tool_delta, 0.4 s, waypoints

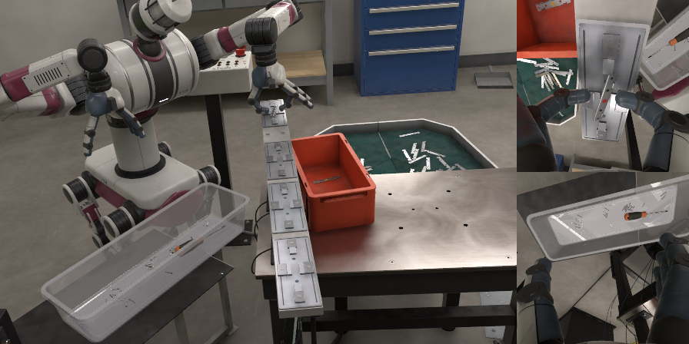R -440 597 1269, 0 100 0, 73 0 68, 126, tips 0 -75 145, 23 74 147, 0 74 147, -23 74 147. L -5 606 1394, 8 100 0, -100 8 -2, 27, tips 0 23 129, 23 -103 129, 0 -21 130, -23 -102 129. Camera 1045, -4 50 87, 100 8 0

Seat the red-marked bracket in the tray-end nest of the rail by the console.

R500500500t500500500i500500500m500500500r500500500 L460501501495500500501t500500500i500500500m500500500r500500500
